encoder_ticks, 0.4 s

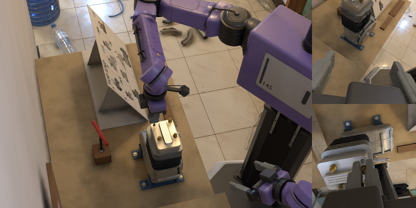R joints 86 76 99 126 53 116 -135, 404 -281 328, -1 0 -100, -55 -83 1, 9. L joints 103 65 71 124 -29 -52 -48, 395 64 365, -10 -80 -59, -99 13 0, 94. Torso joints 837. Base. Camera 1100 268 1592, -47 -37 -80, -66 75 5
3024,2909,3173,3486,2654,3371,517,9,3225,2784,2859,3460,1716,1454,1501,94,837,0,0,2048

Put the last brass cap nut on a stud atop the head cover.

3015,2904,3168,3484,2653,3353,528,8,3224,2784,2859,3460,1716,1454,1499,94,837,0,0,2048
